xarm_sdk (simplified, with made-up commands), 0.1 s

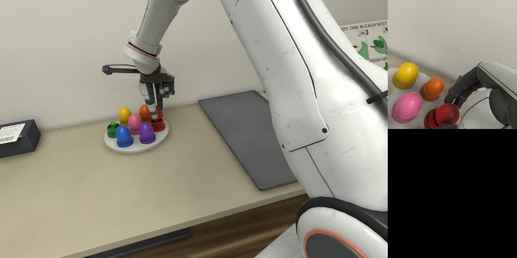R 784 -121 87, 0 -1 -100, 82 -58 0, 37, tips 21 36 176, 34 94 178, 9 95 178, -15 61 79, -31 60 72. Base. Camera 42 215 521, 70 -47 -55, -59 -81 -6
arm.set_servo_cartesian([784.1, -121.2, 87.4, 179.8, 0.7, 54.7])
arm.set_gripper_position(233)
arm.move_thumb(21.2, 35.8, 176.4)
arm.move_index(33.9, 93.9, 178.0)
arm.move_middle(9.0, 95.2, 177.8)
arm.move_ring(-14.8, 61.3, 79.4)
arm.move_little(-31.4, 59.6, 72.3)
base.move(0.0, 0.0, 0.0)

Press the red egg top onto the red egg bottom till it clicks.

arm.set_servo_cartesian([784.2, -121.2, 77.6, 180.1, 0.1, 54.6])
arm.set_gripper_position(140)
arm.move_thumb(22.0, 48.2, 174.0)
arm.move_index(32.7, 86.2, 176.1)
arm.move_middle(8.9, 89.9, 176.3)
arm.move_ring(-15.1, 61.8, 79.0)
arm.move_little(-30.7, 59.5, 72.4)
